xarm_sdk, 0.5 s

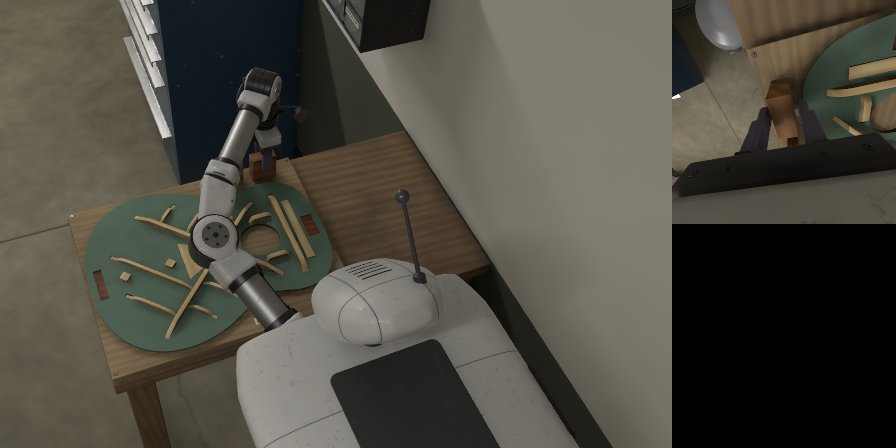R 830 -65 57, 0 0 -100, -100 1 0, 37. Base. Camera -342 364 1404, 54 -30 -78, -40 -91 7
arm.set_servo_cartesian([830.2, -65.3, 56.9, 180.0, 0.1, -90.4])
arm.set_gripper_position(284)
base.move(0.0, 0.0, 0.0)

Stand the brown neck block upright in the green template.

arm.set_servo_cartesian([830.1, -64.4, 44.5, 180.0, 0.1, -90.4])
